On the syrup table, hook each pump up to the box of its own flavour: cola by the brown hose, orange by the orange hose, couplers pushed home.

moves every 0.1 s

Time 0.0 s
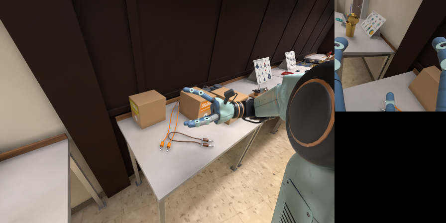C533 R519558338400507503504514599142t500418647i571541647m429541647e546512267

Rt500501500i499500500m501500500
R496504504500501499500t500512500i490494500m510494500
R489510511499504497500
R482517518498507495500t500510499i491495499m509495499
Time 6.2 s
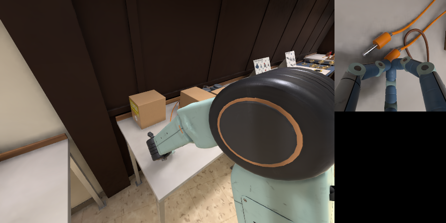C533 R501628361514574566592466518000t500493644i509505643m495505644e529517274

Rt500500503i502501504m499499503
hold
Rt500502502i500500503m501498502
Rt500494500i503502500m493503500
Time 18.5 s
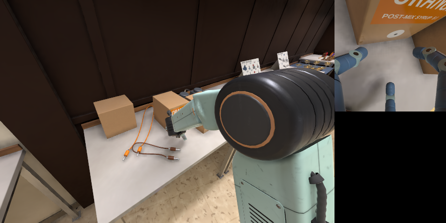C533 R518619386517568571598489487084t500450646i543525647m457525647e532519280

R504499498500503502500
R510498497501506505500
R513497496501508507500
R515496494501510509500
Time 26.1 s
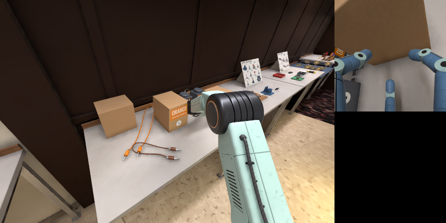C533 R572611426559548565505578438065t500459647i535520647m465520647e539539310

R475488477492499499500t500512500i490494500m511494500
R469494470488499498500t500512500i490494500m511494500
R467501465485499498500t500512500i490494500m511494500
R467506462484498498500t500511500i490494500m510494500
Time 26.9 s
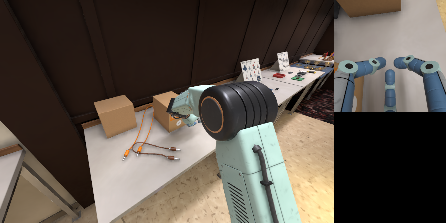C533 R546614397558568545513547413015t500484644i514508643m488507643e530528295

R465512465481497498500t500494503i506504504m495503504
R462511468481497497500t500503499i496498499m504498499
R460510471481497497500t500494503i506503504m493505504
R458510473481498497500t500497502
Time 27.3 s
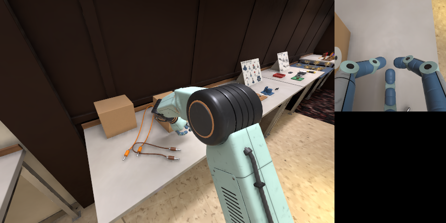C533 R528619381559576526519519404017t500482645i515508645m487508645e524529295

R456509473481498496500
R454508474482498496500m497501501
R453507474483499496500
R454506474483499495500
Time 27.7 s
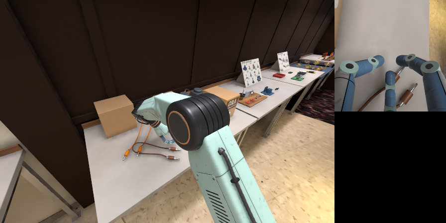C533 R510622371562578510522495403024t500480647i518510646m483510647e514536298

R455505475483498495500
R458504476485498496500
R463503477487499496500
R471502481490499497500
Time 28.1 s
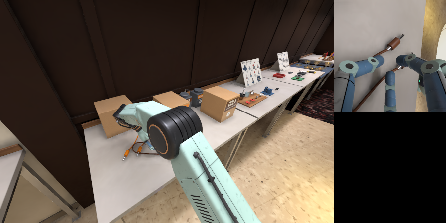C533 R491623359567574494524471407024t500480647i518510646m482510647e503546301

R477502485492499497500
R486501491495500498500
R494501496
hold
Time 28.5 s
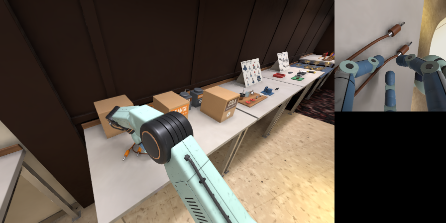C533 R486624355569572490524465409024t500480647i518510646m482510647e499550301

hold
hold
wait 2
R501500501
hold
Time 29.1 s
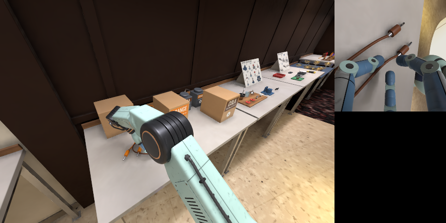C533 R486624356569572490523465409024t500480647i518510646m482510647e499550301

hold
hold
B500497500
B502490500
B504482500
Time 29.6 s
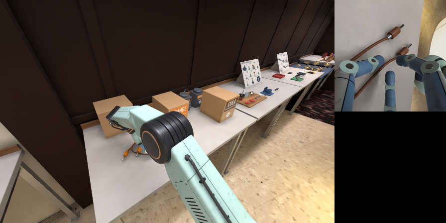C533 R486624356569572490523465409024t500480647i518510646m482510647e499550302

B505476500
B504475500
B503479500
B502487500
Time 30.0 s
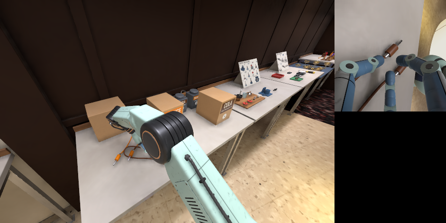C533 R486624356569572490523465409024t500480647i518510646m482510647e498551301

hold
hold
hold
hold
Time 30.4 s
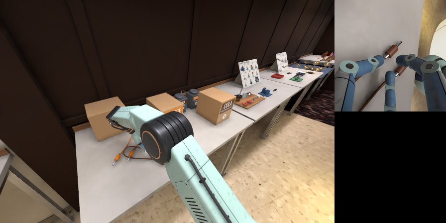C533 R486624356569572490523465409024t500480647i518510646m482510647e499550301

hold
hold
hold
R502506500
R505512500500501500500
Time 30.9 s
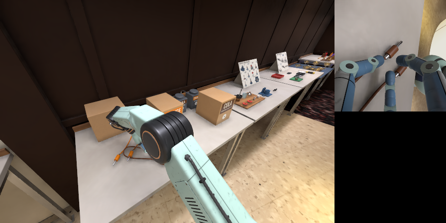C533 R486625356569572490524465409024t500480647i518510646m482510647e499551301

R507516499
R507516499500501500500
R507514499
R506512499
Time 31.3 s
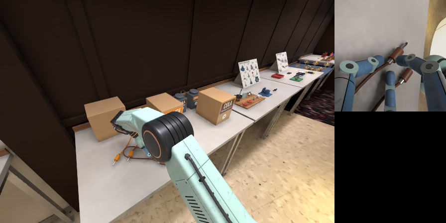C533 R489631355569572489522465409024t500480647i518510646m482510647e499551302

R505508499
R503506499t500505500i496498500m504498500
R502506499t500503501
R501506499t500503501i496498500m503497500
